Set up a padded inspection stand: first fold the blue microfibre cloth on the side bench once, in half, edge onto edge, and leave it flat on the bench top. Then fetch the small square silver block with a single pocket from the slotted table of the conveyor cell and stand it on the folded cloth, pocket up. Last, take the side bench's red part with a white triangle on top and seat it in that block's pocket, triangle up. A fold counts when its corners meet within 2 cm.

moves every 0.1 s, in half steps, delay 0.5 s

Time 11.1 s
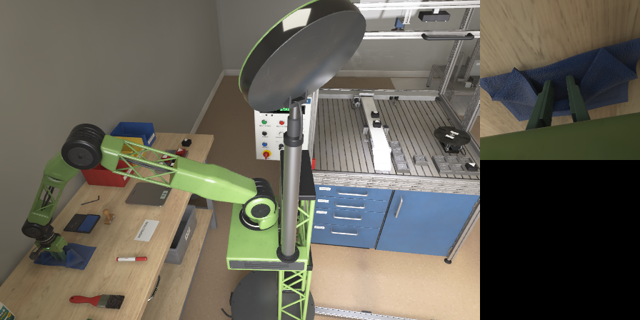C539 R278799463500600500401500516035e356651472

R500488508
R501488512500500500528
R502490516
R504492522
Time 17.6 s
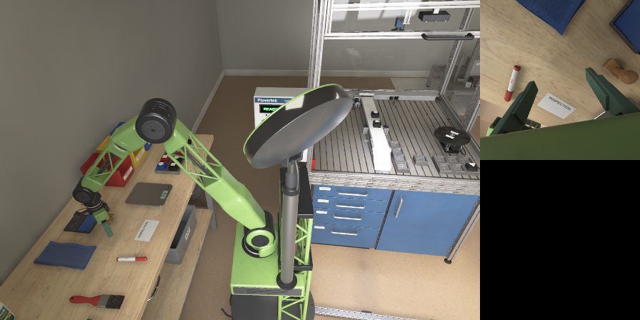C539 R334777486499600500439500579090e421637488

R607504520500536500500
R607504518500536500500
R603504519499536498500
R597504519499536498500
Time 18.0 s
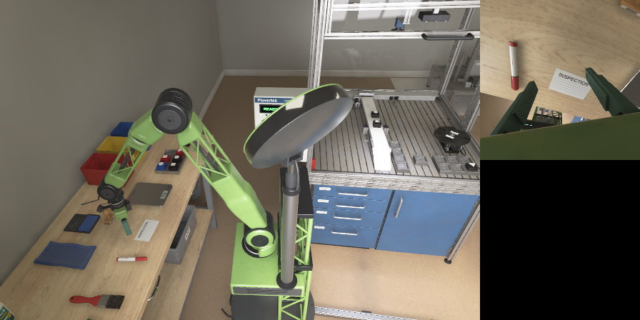C539 R357778490499600500464500593090e436630490

R577502514499528498500
R555502510499518498500
R526502505501508498500
R508500500502502499500
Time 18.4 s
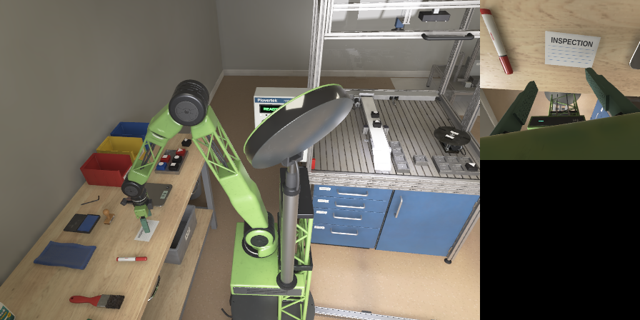C539 R380779494499600500491500600090e451624492

hold
hold
hold
B498500497
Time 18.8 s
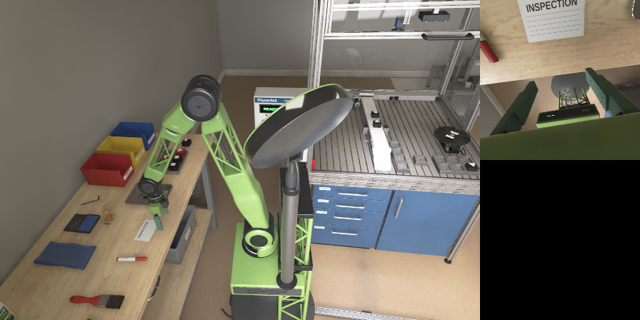C539 R392780497500600500506500600090e459622492

B495500493
B492501488
B488501482
B485501477
B481502472
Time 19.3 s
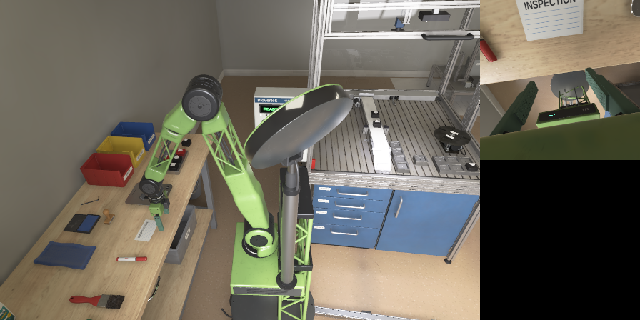C539 R392780497500600500506500600090e460622492

B477501467
B472500462
R501500502 B468500457
B465499453
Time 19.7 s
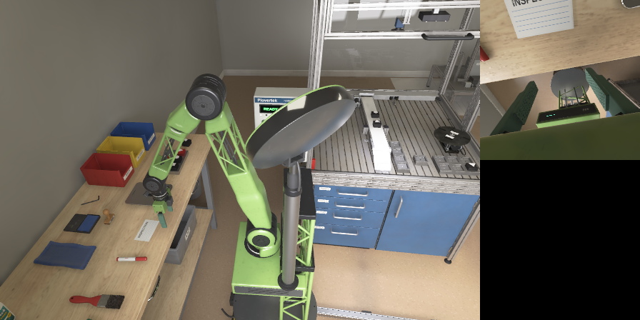C539 R399779503500600500512500599090e465622495

B461497449
B456496445
B452494442
B448490438
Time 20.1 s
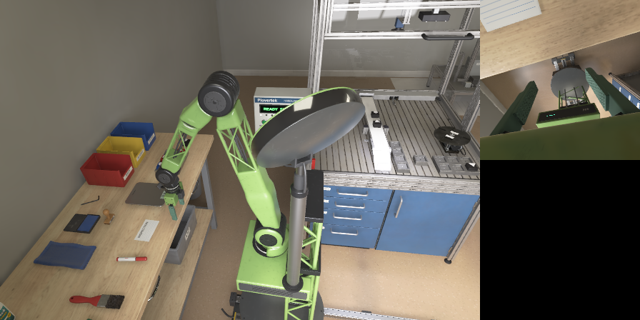C539 R411780514500600500522500598090e477622499

B445487435
B442484432
B439480430
B437475428
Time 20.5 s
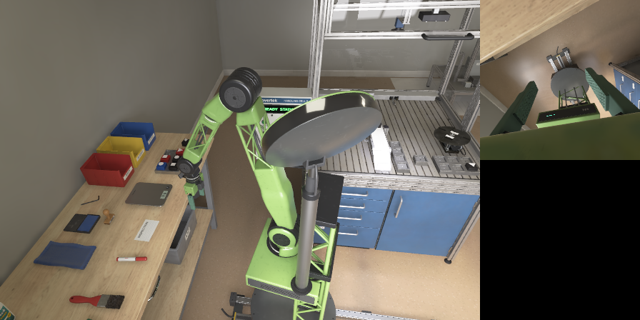C539 R436780530500600500538500593090e498622505

B436470427
B436466425
B437462424
B438458423
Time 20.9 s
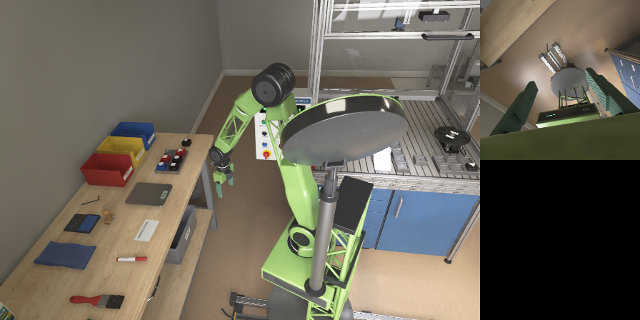C539 R478780551500600500558500582090e529622511

B440455423
B442451423
B446447423
B450445424
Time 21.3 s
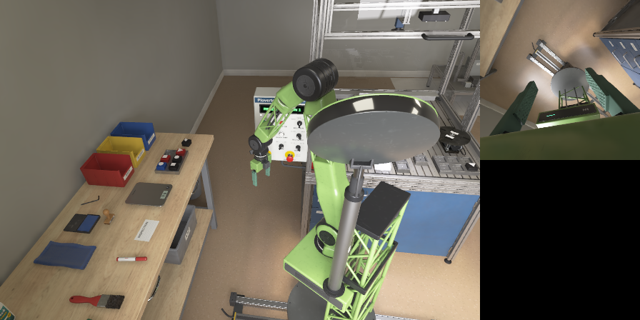C539 R528780567500600500574500567090e568622516

B454445425
B459444427
B464444428
B468444431
